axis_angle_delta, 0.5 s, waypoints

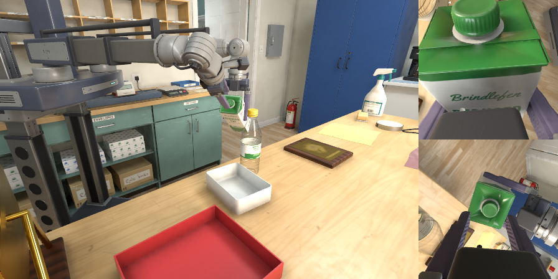R 739 -280 246, 19 78 -59, -8 62 78, 47. L 766 -171 151, -2 -9 -100, -97 24 0, 68. Camera 787 -986 398, -14 91 -39, 99 14 -2

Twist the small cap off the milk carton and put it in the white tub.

right position: 0.3 1.4 -0.8; rotation: -0.97 -0.10 0.22 2.2
left position: -0.2 -1.0 0.2; rotation: -0.95 0.32 0.01 2.4; gripper: 6.1
